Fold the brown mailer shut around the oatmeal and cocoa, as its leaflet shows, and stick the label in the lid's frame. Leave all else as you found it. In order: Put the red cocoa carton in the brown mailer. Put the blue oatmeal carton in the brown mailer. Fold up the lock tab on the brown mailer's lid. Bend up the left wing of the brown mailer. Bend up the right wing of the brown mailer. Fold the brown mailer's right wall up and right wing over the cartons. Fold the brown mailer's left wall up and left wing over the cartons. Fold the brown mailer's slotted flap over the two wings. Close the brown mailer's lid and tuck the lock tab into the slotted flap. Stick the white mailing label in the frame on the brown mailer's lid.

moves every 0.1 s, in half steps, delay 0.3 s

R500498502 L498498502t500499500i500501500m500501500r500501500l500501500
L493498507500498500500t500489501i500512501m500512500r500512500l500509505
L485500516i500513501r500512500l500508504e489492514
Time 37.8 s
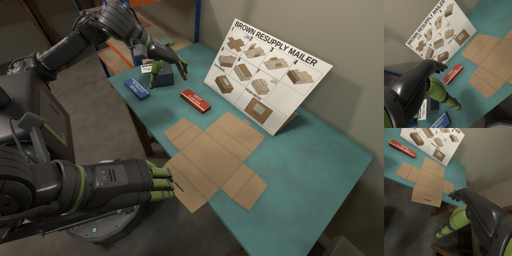C553 R471591278500600500590500543096t515488623i521606624m504606625r487607622l472604602e408582217 L479596371500600501411500455096t515512623i521394624m504394625r487393622l472396602e413577416

L470500529498494498500i500511500m500512500r500512500e476482532
L453498544499488496500t500494500m500505500r500505500l501505502e461472548
L441498556499486496500t500497500i500501500m500501500r500504500l500502501e443462559
L431502565496484497500t500488501i500505501m500502500e432464563
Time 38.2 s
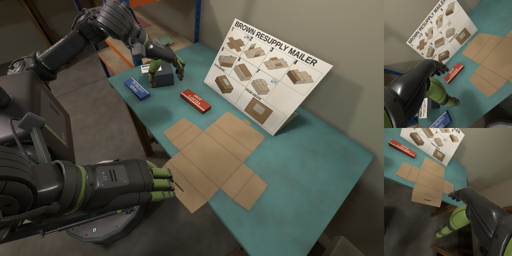C553 R471591278500600500590500543096t515488623i521606624m504606625r487607622l472604602e408582217 L475596374501600501412501453079t515501624i521408625m504406625r488405622l472406607e410576420

R498498502 L429508568496484499500t500498500i500501500r500501500e427472564
L431518569498488500500e434490563
L431528565500492500500i500498500e440512564
L433536565500494500500e442524563
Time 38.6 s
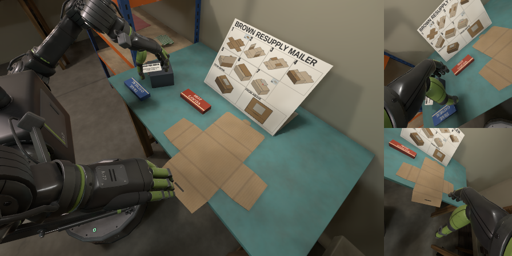C553 R471591278500600500590500543096t515488623i521606624m504606625r487607622l472604602e408582217 L461597387504600499418503443067t515493625i521412626m504409625r488409622l472408608e395569434

L433538565500496500500
L433540565500496500500
L434540563500496500500
L436540564500496500500
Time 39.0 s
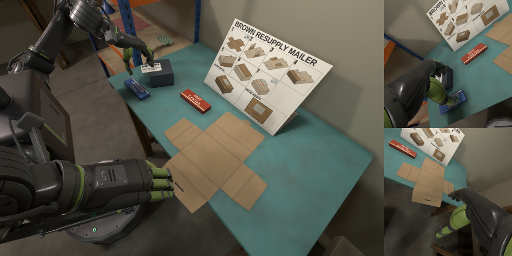C553 R471591278500600500590500543096t515488623i521606624m504606625r487607622l472604602e408582217 L446605401505600499421503439071t515496624i521410626m504410625r488409622l472408608e381573449

L436540564
L434540563500496502500
L438538560500496500500e409542530
L446532553500496500500
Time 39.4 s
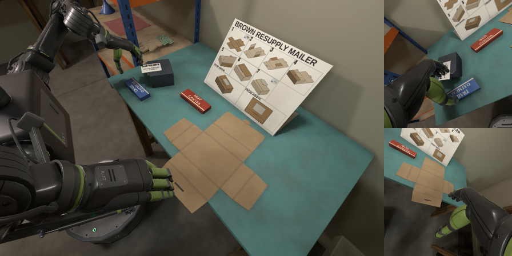C553 R471591278500600500590500543096t515488623i521606624m504606625r487607622l472604602e408583217 L432614415506600499422504437071t515497624i521410626m504410625r488409622l472408608e365583460

L458524541
L473516528
L487508514
L497504506
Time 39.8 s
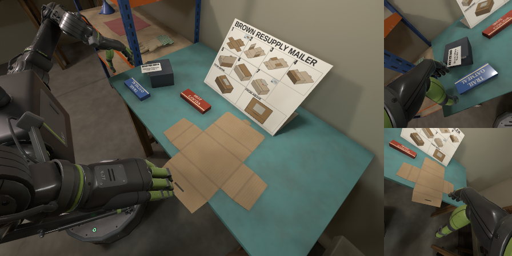C553 R470591278500600500590500543096t515488623i521606624m504606625r487607622l472604602e408583217 L420622426506600499424504435071t515497624i521410626m504410625r488409622l472408608e347592466

hold
hold
hold
hold
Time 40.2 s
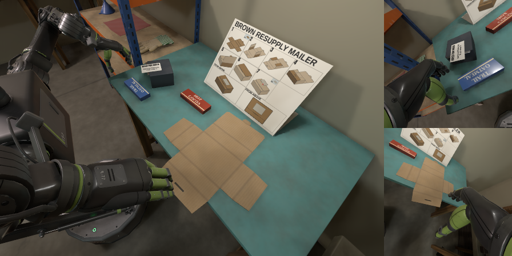C553 R471591278500600500590500543096t515488623i521606624m504606625r487607622l472604602e408583217 L418623428506600499424504435071t515497624i521410626m504410625r488409622l472408608e344594466

hold
L502498502
hold
L502498502
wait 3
R504500501
R508502499504500501500
R514504499508502501500
R521506498512502502500
R529510499515502505500e527534495
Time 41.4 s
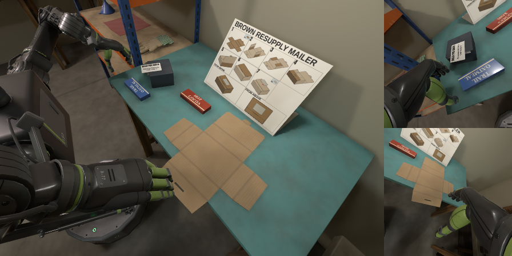C553 R471591278500600501590500543096t515488623i521606624m504606625r487607622l472604602e409583217 L418623428506600499424504435071t515497624i521410626m504410625r488409622l472408608e344593466

R535514500519502506500e537544497
R542520504521502506500e539546499
R549524509521500506500e546552502
R554528518523500508500e555558508
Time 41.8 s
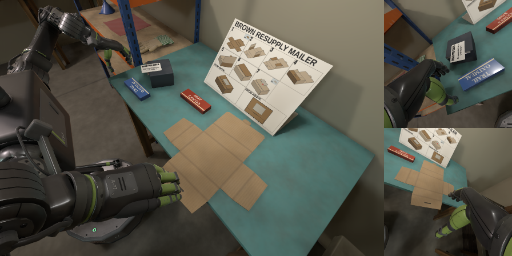C553 R476593278497599511591498542096t515488623i521606624m504606625r487607622l472604602e414591216 L418623428506600499424504435071t515497624i521410626m504410625r488409622l472408608e344594466

R558534529523498510500e560556515
R562536540521498510500e565554524
R563538554520496512500e571556533
R562540570518494513500e577550544 Le500500500
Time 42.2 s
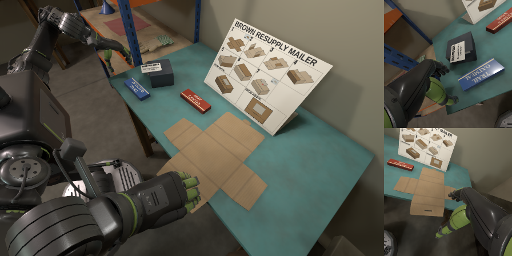C553 R487599281492595529591496541096t515488623i521606624m504606625r487607622l472604602e426603218 L418623428506600499424504435071t515497624i521410626m504410625r488409622l472408608e344594466

R560540586514492513500e579540555
R553534601510490510500e580532565
R546534616508490510500e576522573
R538528629503488507500e576512585
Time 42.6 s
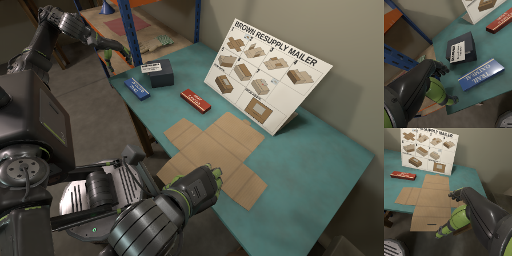C553 R501608294481589542590499544096t515488623i521606624m504606625r487607622l472604602e443613228 L418623428506600499424504435071t515497624i521410626m504410625r488409622l472408608e344594466

R528522637497486506500e572502594
R517516641494486501500e564488597
R507512643490488498500e553482599
R497506642489488494500e547470602
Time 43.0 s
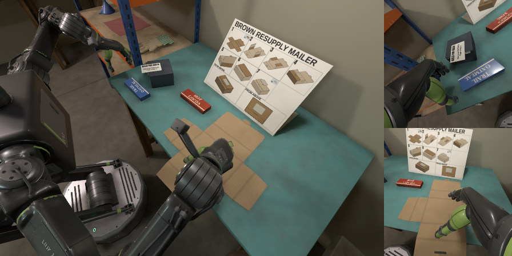C553 R510616320470585543585504552096t515488623i521606624m504606625r487607622l472604602e461617247 L418623428506600499424503435071t515497624i521410626m504410625r488409622l472408608e344594466

R488500636486488489500e533462599
R481498625482490487500e525460600
R479494616482492485500e515454596
R477494606483492481500e506452589
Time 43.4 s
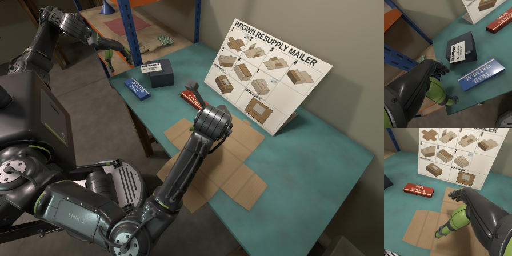C553 R512619351467589533579508560096t515488623i521606624m504606625r487607622l472604602e471610270 L418623429506600499424503435071t515497624i521410626m504410625r488409622l472408608e344594466

R475490593484492479500e499452583
R475490581484494479500e492454576
R477488571485496479500e488458567
R481486560487498479500e485464558
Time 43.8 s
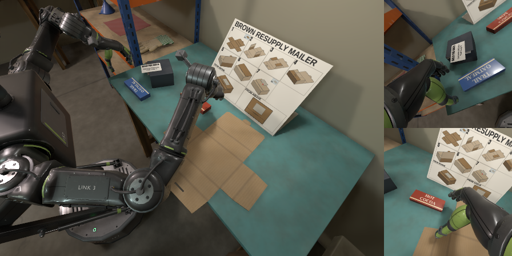C553 R508619376476596517575507565096t515488623i521606624m504606625r487607622l472604602e473600290 L418623429506600499424503435071t515497624i521410626m504410625r488409622l472408608e344593466

R483488548489498482500e485468550
R485488538491498484500e485474540
R489488528494498487500e488480532
R493492519496500489500e490486521
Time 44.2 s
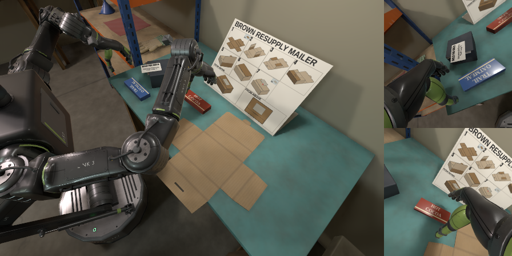C553 R504617391490599505574504567096t515488623i521606624m504606625r487607622l472604602e470591304 L418623429506600499424503435071t515497624i521410626m504410625r488409622l472408608e344593466

R494494509497500493500
R498496502
hold
hold
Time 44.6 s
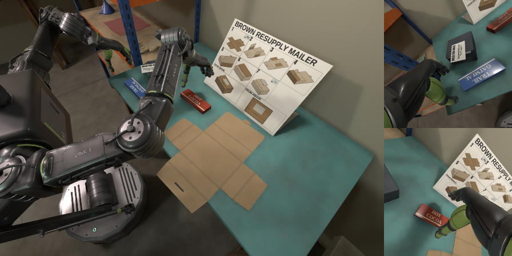C553 R502615397499600500574500567096t515488623i521606624m504606625r487607622l472604602e468587309 L418623429506600499424503435071t515497624i521410626m504410625r488409622l472408608e344593466

hold
hold
hold
R499496494
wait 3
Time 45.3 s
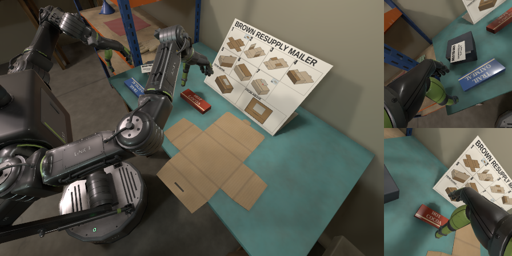C553 R502615398500600500574500567096t515488623i521606624m504606625r487607622l472604602e468587309 L418623429506600498424503435071t515497624i521410626m504410625r488409622l472408608e344593466

R498508498t500508501i500493501m500492500r500492500l500494503 L500508498
R498520498t500505501i500497501m500499500r500494500l500496502 L502520498500498500500
R499540496t500521504i500489503m500492501r500492500l500494503 L504536499
R499554496t500505500i500495500m500495500r500495500 L506548499500498498500
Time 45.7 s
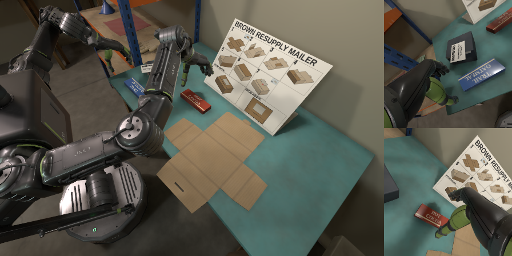C553 R502615397500600500574500567096t515488623i521605624m504606625r487606622l472604602e468588309 L418623429506600499424503435071t515497624i521410626m504410625r488409622l472408608e344594466

R499562496500498498500i500496500m500496500l500497502 L507552497
R498564498m500497499r500498500l500501500 L507550493
R498558498t500501500i500501500l500499501e506526489 L510542490
R498552498502500500500t500519501i500491501m500493500e505522493 L513534486
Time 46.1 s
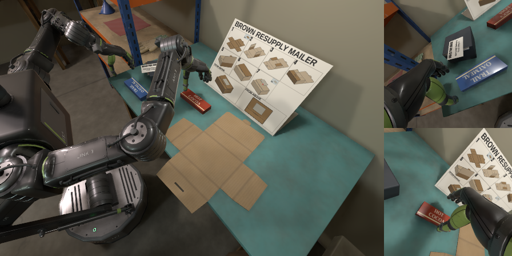C553 R502625397500600500574500568078t515503626i521595627m504597626r488597622l472598606e470594307 L420632429506600498425504434071t515497624i521410626m504410625r488409622l472408608e344598467

R498542498t500499500i500499499m500499500e505520495 L516524480e529496499
R501536496i500501499 L520514477
R501524496 L521506473
R500514498 L521504473
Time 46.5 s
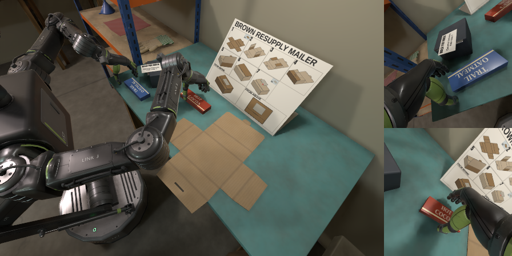C553 R502638397501600500573500568068t515509626i521591627m504593625r488596622l472596606e471599305 L422642427506600499425504434071t515497624i521410626m504410625r488409622l472408608e349599467

R498506498 L516502479498500500500
L509500485
L504500491
L501500496
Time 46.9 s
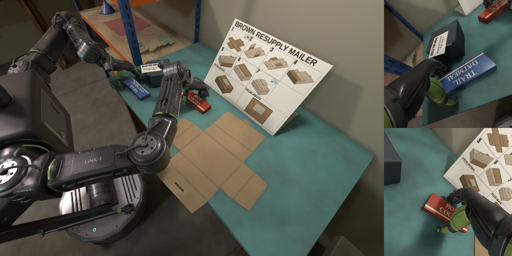C553 R503643397501600500573499568081t515499625i521595625m504595625r488596622l472596607e472601305 L427644422507600499425504434072t514497624i521410626m504410625r488409622l472408608e358598466

hold
hold
Rt500504500i500495500m500495500r500495500l501498501 Lt501494501i500503500m500505500r500505500l500505501
hold
Rt500504500i500495500m500495500r500495500l500498501 Lt501494500i500503500m500505500r500505500l500506501
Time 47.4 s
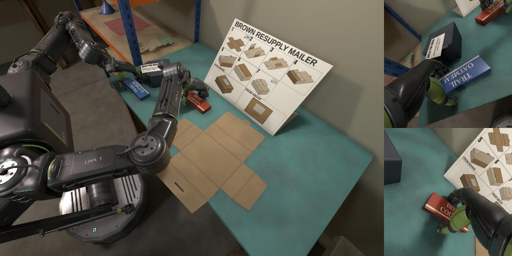C553 R502644397501600500573499568081t515499625i521595625m504595625r488596622l472596607e472601305 L428644421506600498425503434072t514497624i521410626m504410625r488409622l472408608e359598466

Rt500504500i500495500m500495500r500495500l500496502 Lt501496500i500503500m500505500r500505500l500505500
Rt500504500i500495500m500495500r500495500l500496502 Lt501496500i500503500m500505500r500505500l500505500
Rt500504500i500495500m500495500r500495500l500496501 Lt501495500i500504500m500505500r500505500l500504500
Rt500504500i500495500m500495500r500495500l500494501 Li500504500m500505500r500505500l500504500
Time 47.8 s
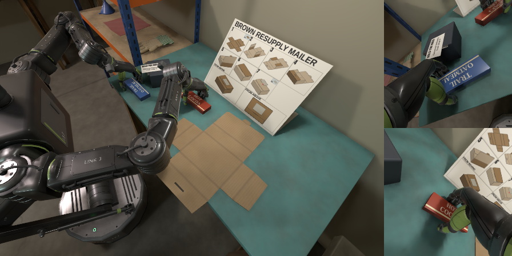C553 R502644397501600500573499568070t515504625i521589625m504589625r488589622l472593608e472601305 L428644421506600497425503434064t514494624i521414626m504416625r488415622l472415609e359598466

Rt500504500i500495500m500495500r500495500l500497500 Li500504500m500505500r500505500l500504500
Rt500504500i500495500m500495500r500495500l500500499 Lt500494500i500504500m500505500r500505500l500504500
Rt500504500i500495500m500495500r500495500l499503498 Li500505500m500505500r500505500l500504500
Rt500504500i500495500m500495500r500495500l499503498 Lt500494500i500505500m500505500r500505500l500504500
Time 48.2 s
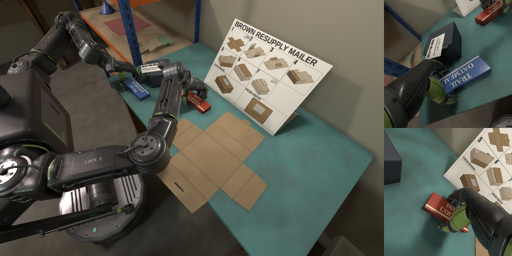C553 R502644397501600500573499568058t515508625i521582625m504582625r488583622l473583611e472601305 L428644421506600497425503434057t515492624i521418626m504421625r488422622l472421609e359598466

Rt500504500i500495500m500495500r500495500l499503498 Lt501494500i500505500m500505500r500505500l500504500
Rt500504500i500495500m500495500r500495500l499504498 Lt501499500i500506500m500501500r500501500l500505500
Rt500505500i500498500m500499500r500495500l499508498 Li500506500r500499500l500505500
Rt501515498i500494499m500498499r500499500 Lt501494500i500503499m500502499r500501500l500503500
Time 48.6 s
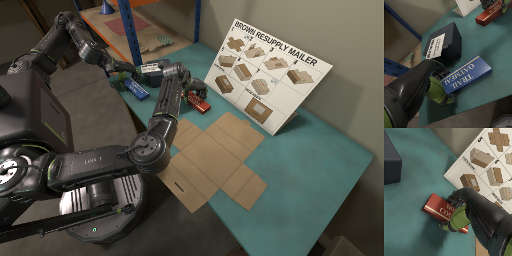C553 R502644397501600500573499568050t515512625i521577625m504577625r488577622l473582611e472601305 L428644421507600498425503434050t515490624i521424626m504426626r488427622l472426609e359598466

Rt501525496i500490498m500496499r500497499l499505499 Lt501484499i500506499m500504499r500502499l500501500
Rt501526495i500489498m500495499 Lt502474496i500511497m500507498r500503499l501501500
Rt501526494i500486497m500492498 Lt502472495i500513497r500503499
Rt501526495i499485497m500491498 Lt502472495i500514497m500508498
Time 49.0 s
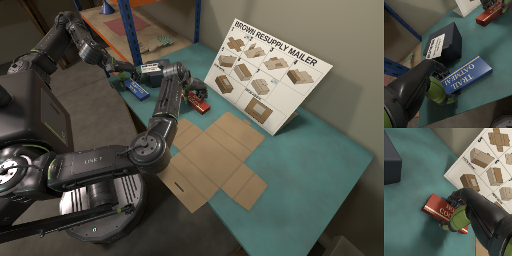C553 R502644397501600500573499568047t516514624i521576625m504576625r488576622l472589609e472601305 L428644421506600498425503434048t515490624i521426626m504427625r488427622l472429609e359598466

Rt500525495 Lt501472495
R500494498 L498500500
R500490498 L496498501
R498476500 L489494504
R498458500 L480490511
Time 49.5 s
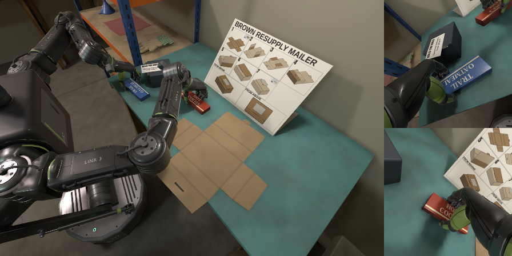C553 R502644397501600500573499568046t516515624i520576625m504576625r487575621l472589609e472601305 L428644421506600497425503434046t515489624i521427625m504427625r487428621l473429609e359598466

R498440498 L472482519
R496428497 L465474524
R496434497 L467462525
R498452498 L474448520
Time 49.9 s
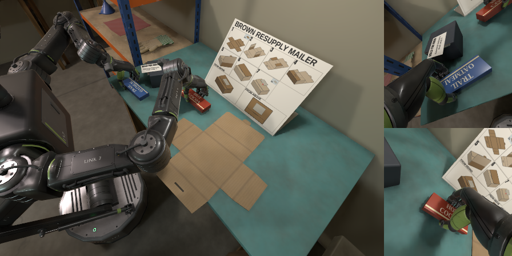C553 R503637397500600500573500568046t516515624i520576625m504576625r487575621l472589609e471598305 L425643423506600498425503434046t516488624i521427625m504427625r487428621l473429609e353598467

R500472498 L483434513
L491426504502500500500
L496432501e499470494
Rt499525495i500485497 L498450498
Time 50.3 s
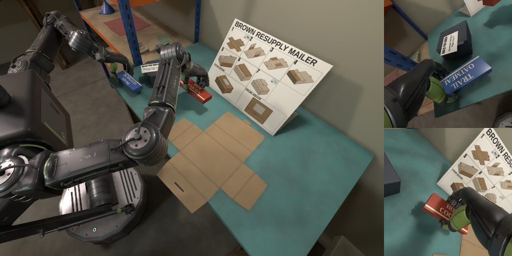C553 R502625397500600500573500568046t516515624i520576625m504576625r487575621l472589609e470593307 L419634428507600498425503434046t516488624i521427625m504427625r487428621l473429609e343597467

L498468498
Lt499473495i499514497
hold
hold
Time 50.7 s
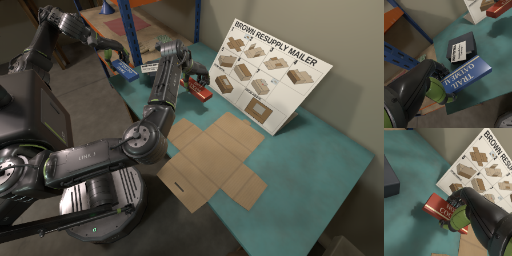C553 R502625397500600500573500568046t516515624i520576625m504576625r487575621l472589609e470593307 L418621429507600498425504434046t516488624i521427625m504427625r487428621l473429609e344592466

hold
hold
L497496493
hold
hold
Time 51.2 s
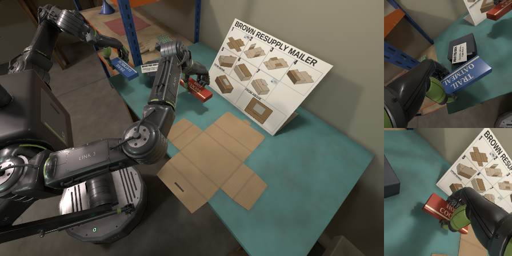C553 R502625397500600500573500568046t515515624i521576625m504576625r487575621l472589609e470593307 L418620429507600498425504434046t515488624i521427625m504427625r487428621l473429609e344592466

hold
R499494496e498490498 L498496498
R499486496e498482500 L499488496e502490500
R498474498e500474502 L499474496e502476500
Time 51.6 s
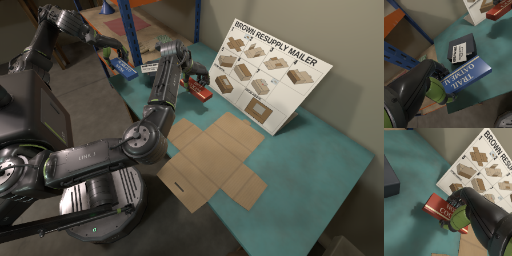C553 R502625397500600500573500568046t515515624i521576625m504576625r487575621l472589609e470593307 L418620428507600498425504434046t515488624i521427625m504427625r487428621l473429609e344592466

R498460498e500462502 L498460498e500462500
R498450498t498525495e500454502 L498450498e500454500
R498442498e497450504 L498442498e502450498
R498442498e497452504 L500442498e502452498
